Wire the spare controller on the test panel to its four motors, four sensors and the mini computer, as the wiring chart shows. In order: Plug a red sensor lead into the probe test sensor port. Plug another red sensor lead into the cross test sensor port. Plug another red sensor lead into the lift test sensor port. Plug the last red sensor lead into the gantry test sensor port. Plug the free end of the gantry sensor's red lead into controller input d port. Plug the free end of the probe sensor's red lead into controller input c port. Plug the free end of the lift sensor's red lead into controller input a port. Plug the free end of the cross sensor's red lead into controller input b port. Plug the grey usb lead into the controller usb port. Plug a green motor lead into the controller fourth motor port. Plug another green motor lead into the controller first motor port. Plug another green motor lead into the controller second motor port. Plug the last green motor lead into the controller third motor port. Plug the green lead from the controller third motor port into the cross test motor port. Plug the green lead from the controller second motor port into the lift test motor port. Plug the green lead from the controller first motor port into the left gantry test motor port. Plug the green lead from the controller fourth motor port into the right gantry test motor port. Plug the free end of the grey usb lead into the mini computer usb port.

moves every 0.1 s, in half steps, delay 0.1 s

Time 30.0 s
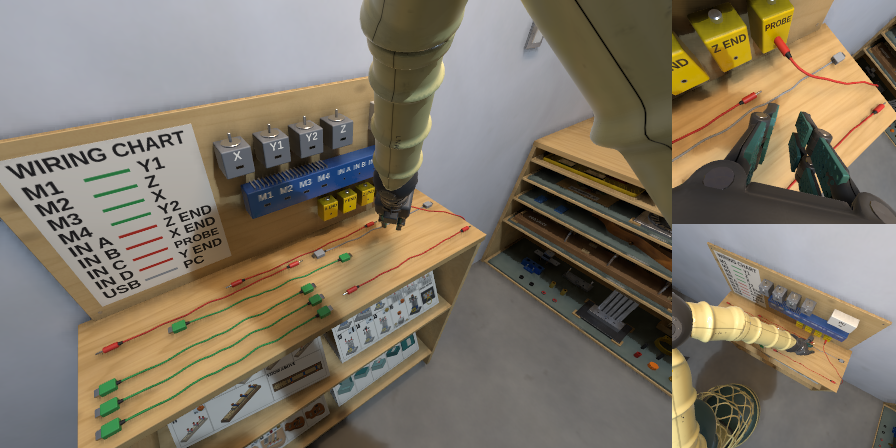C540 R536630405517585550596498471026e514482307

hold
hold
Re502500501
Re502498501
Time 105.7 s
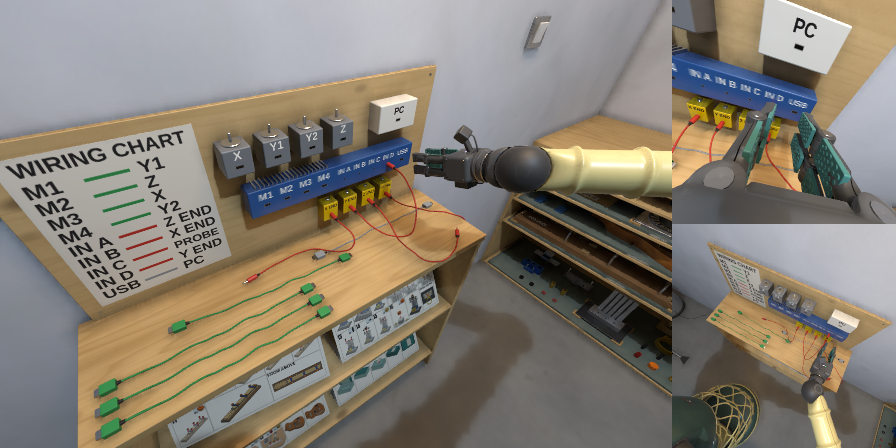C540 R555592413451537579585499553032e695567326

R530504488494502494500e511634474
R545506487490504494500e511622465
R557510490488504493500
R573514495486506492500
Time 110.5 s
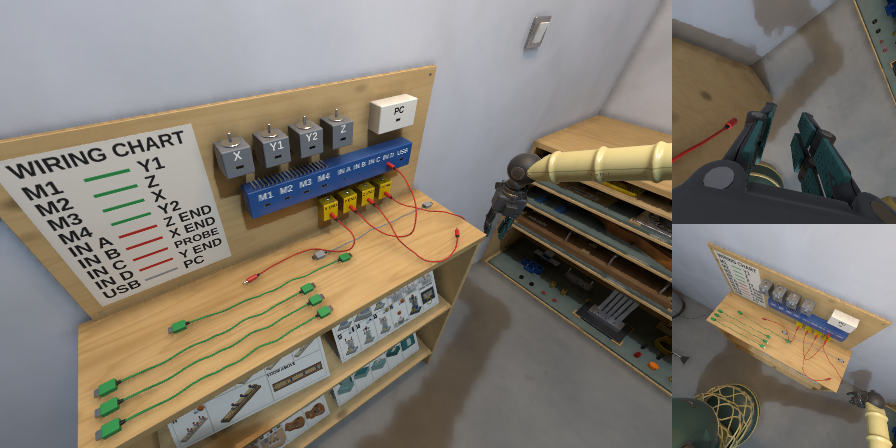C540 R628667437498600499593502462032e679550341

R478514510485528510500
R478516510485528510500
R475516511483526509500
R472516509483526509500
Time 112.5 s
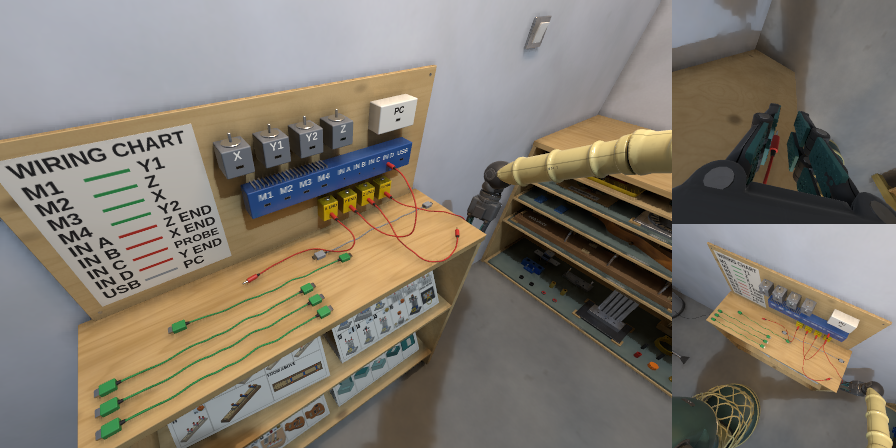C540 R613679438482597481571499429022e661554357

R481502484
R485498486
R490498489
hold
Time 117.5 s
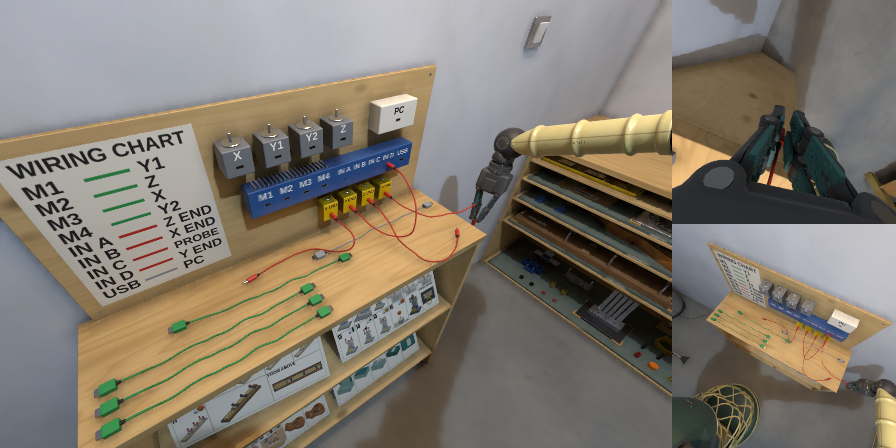C540 R613645439489599489576501435011e672544347

R488422500524478484500
R488424497523480485500
R488426497521480484500
R485432498521480484500
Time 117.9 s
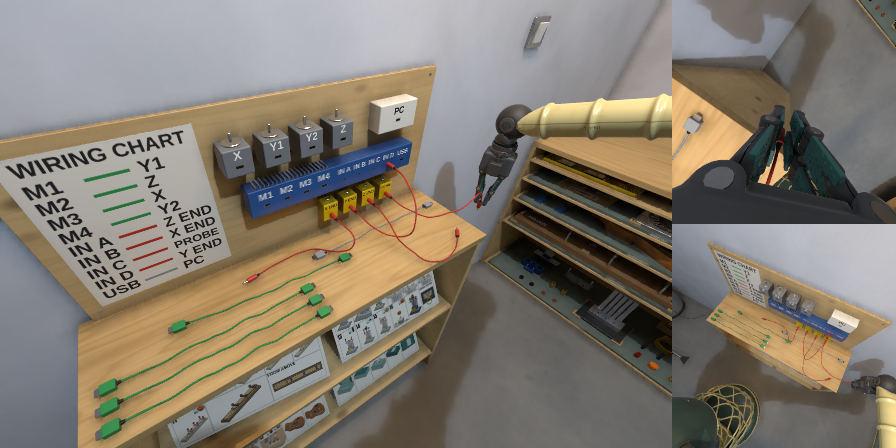C540 R611631439499600504585502447011e676538342

R483440497523480485500
R484448495523478488500
R484454495522478490500
R483458497523478493500e524506479
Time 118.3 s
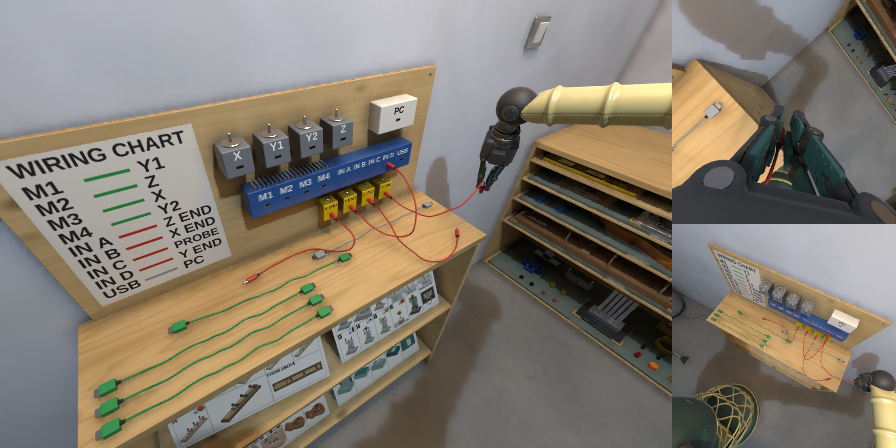C540 R607618438507597521592502462011e680535337

R479460497524478495500
R476462493524478498500e535540476
R475462492523478500500e537564480
R472464493524478498500e534572485
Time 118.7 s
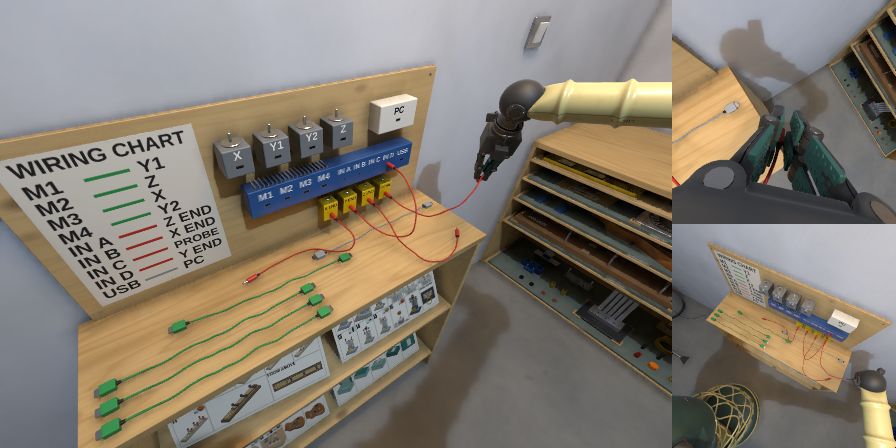C540 R601609437505592540598504478011e686542332

R462462489524478498500e524568491
R454460484525478496500e518560492
R449460479527478497500e517554491
R446462477527478497500e515538490
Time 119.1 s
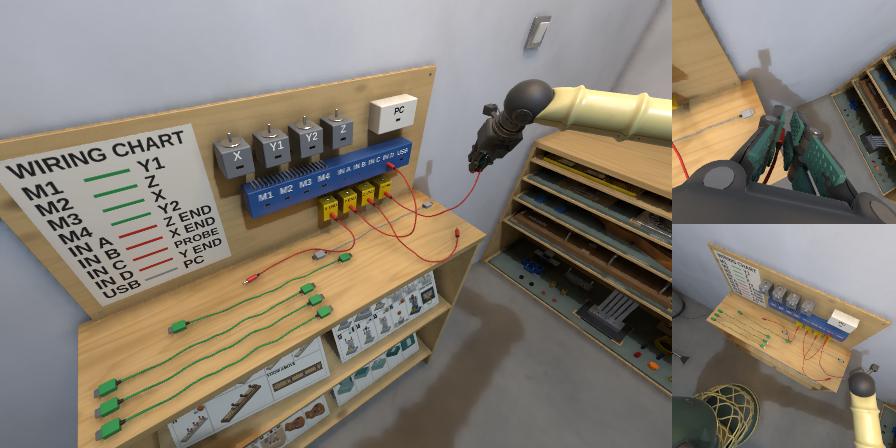C540 R592600434498581559600505498011e690554331

R443468475525476496500
R444476474524476498500
R445480472524478498500
R446488473523478500500
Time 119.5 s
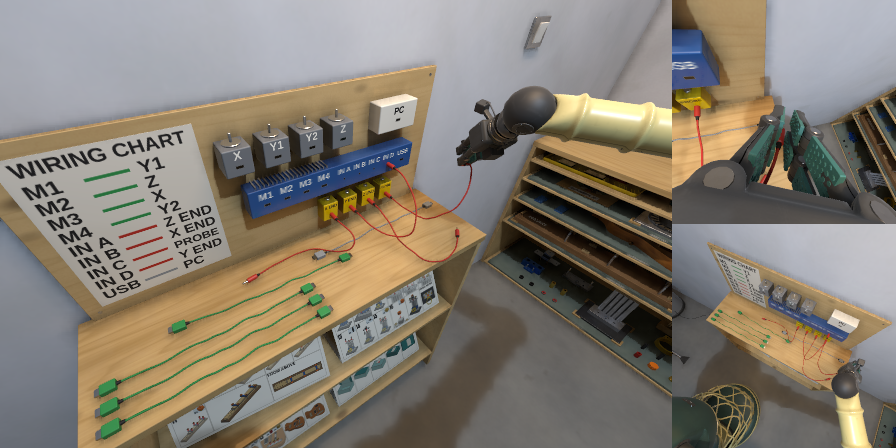C540 R581595429490570570599501513011e691557330

R444496474524478503500
R437504469522478506500
R431506464523478509500
R423506457522478511500
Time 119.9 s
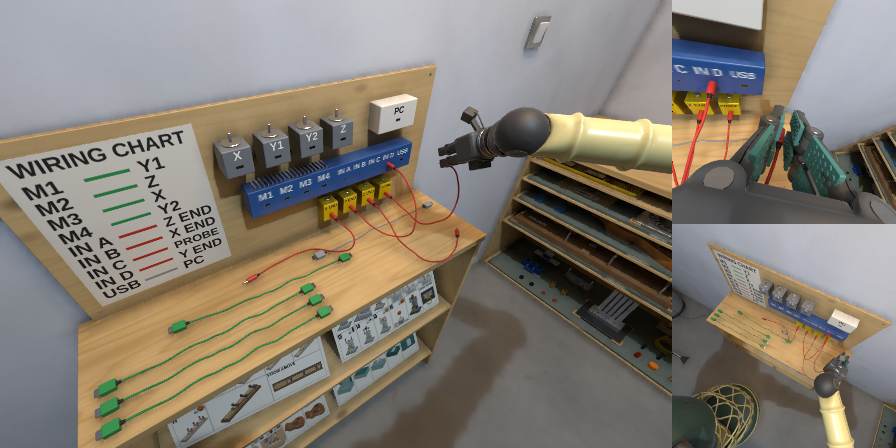C540 R565595421474555580595500531011e691558330

R411502450520478510500
R408500448521476508500
R409502453523476509500
R417508467520478509500
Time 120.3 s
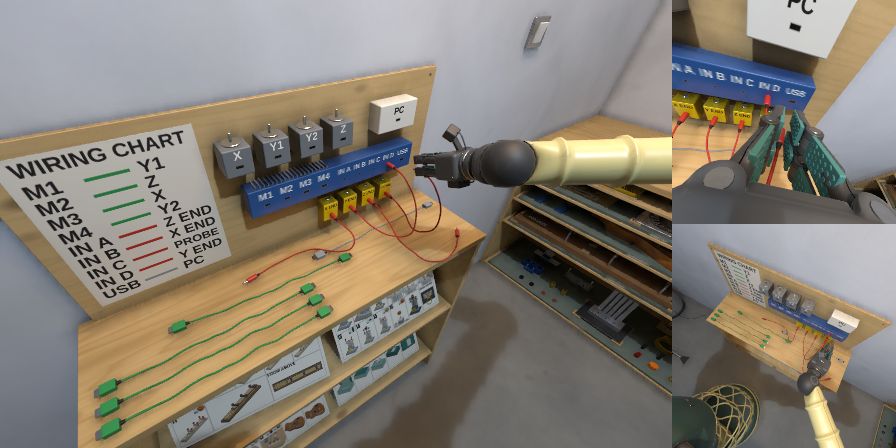C540 R545595411457539582588499547011e685551336

R427516487518480508500
R444522504512486507500
R457522514509490505500
R475512511
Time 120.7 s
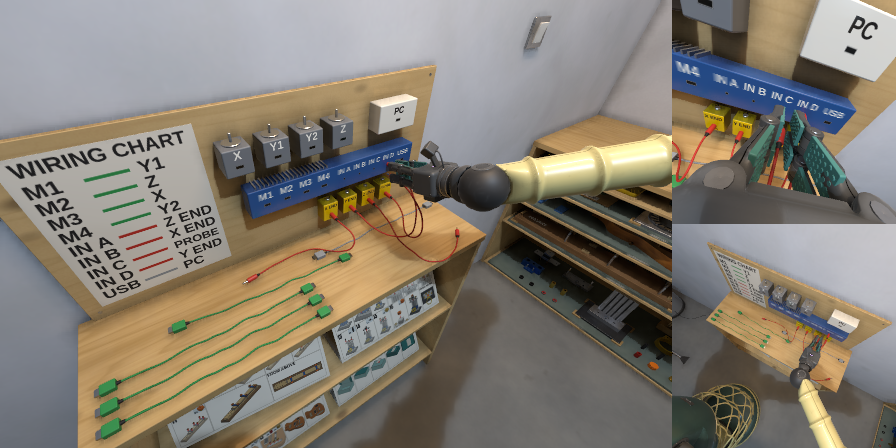C540 R534599412449531580584498554011e676546343

hold
hold
R500500500
hold
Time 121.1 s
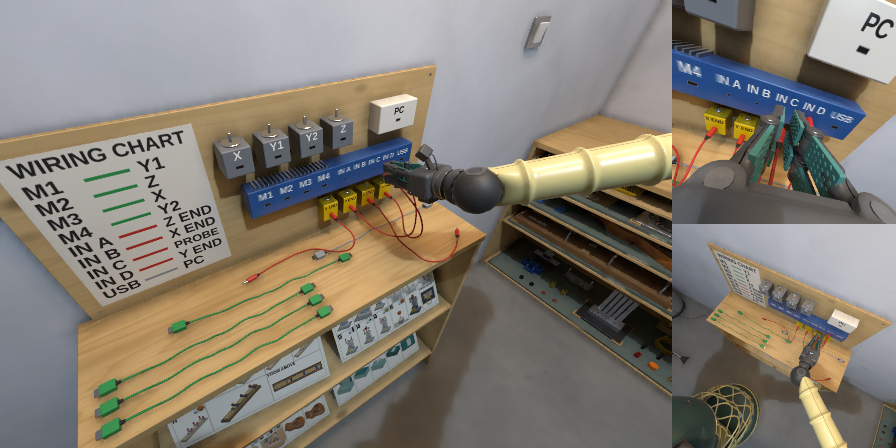C540 R533600413448530580584498555011e676545344

hold
hold
R496498502
R494498506
R489498510499500502500
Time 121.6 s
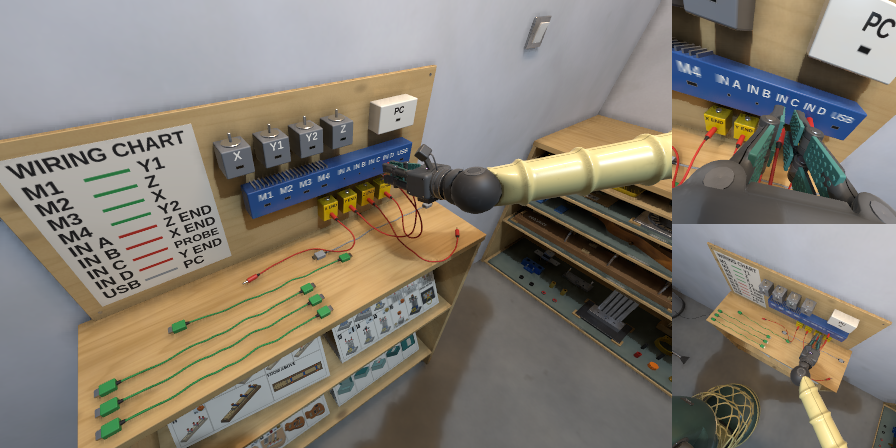C540 R533599413448530580584498555011e675545345

R490498513
R489498514
R489498514502500501500
R491498511
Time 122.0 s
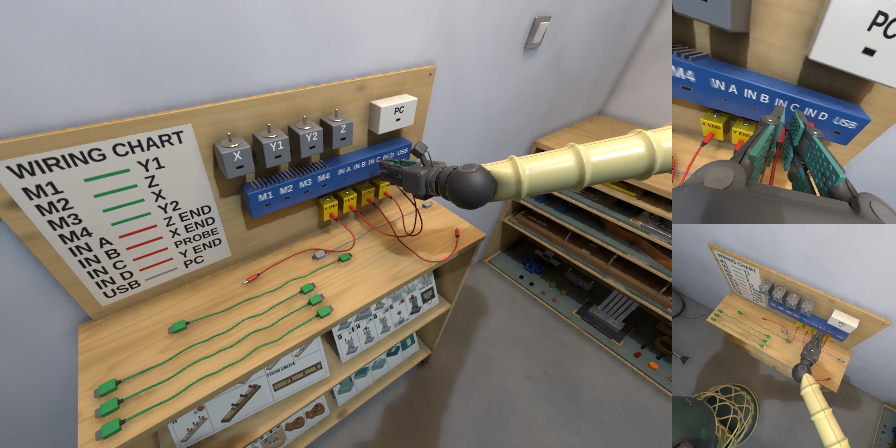C540 R531599417448530580584499555011e672543347

R494500506
hold
R500498500
R500498500
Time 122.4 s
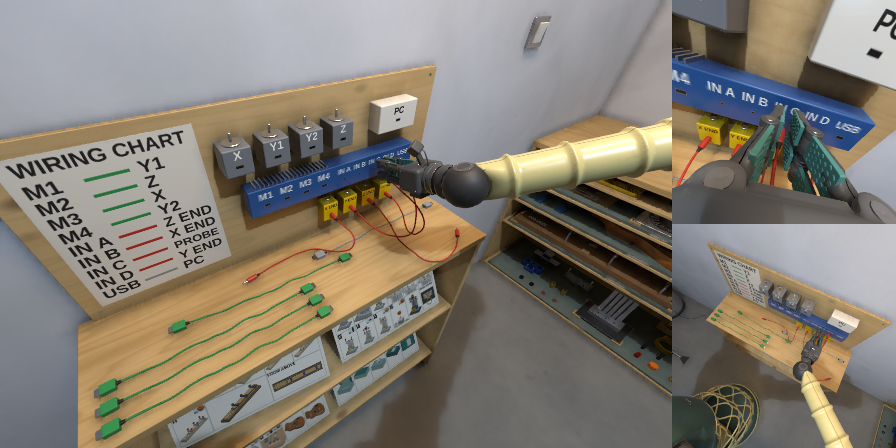C540 R530599418448529580584499555011e671543347

hold
hold
R497498501
R496498502
R493500503
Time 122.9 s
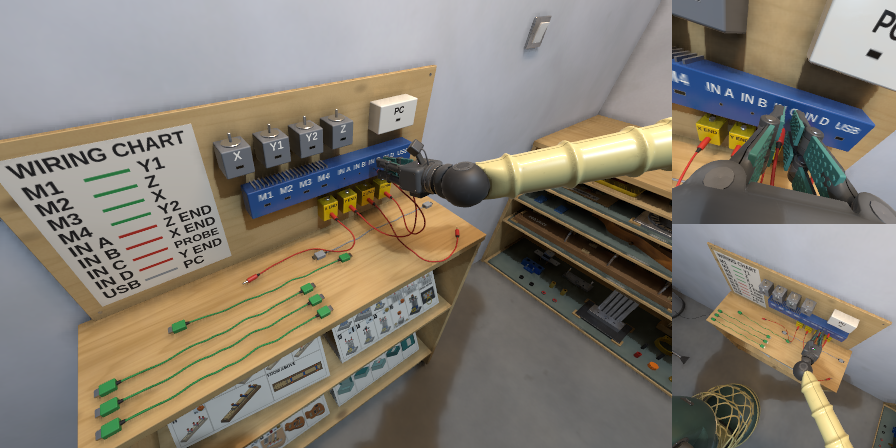C540 R530599419448529580584499555011e671542347

R493500503
R495498504
R495498504
R495500504
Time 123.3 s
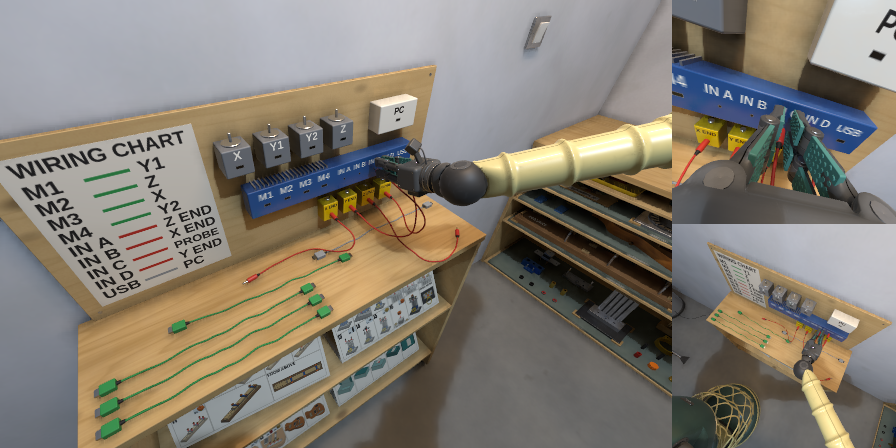C540 R529599419448529580584499555011e669542348

R495500504
hold
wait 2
R496500502
R495500504
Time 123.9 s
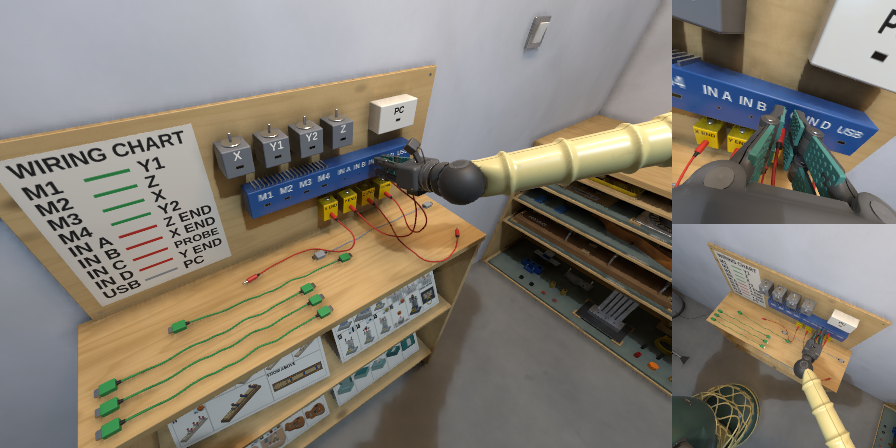C540 R529599420448529580584499555011e669541348

R493502508
R493502508
R493500508
R492500509
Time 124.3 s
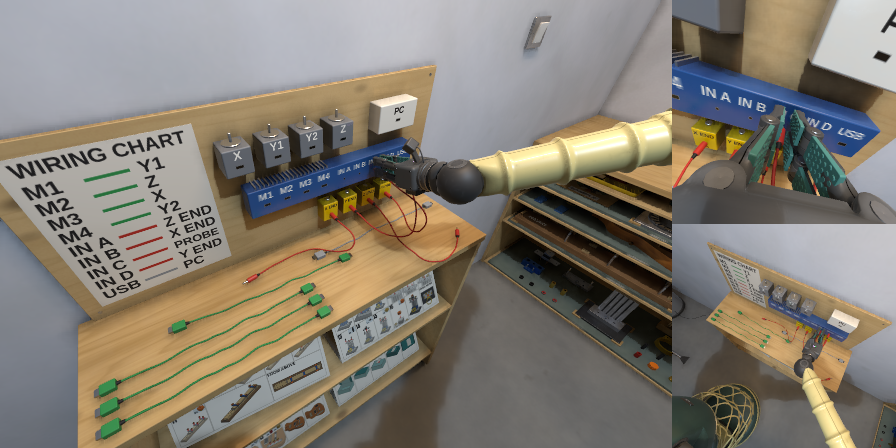C540 R528599421448530580584499555011e668541349

R491500511
R490500513
R490500513
R491500511
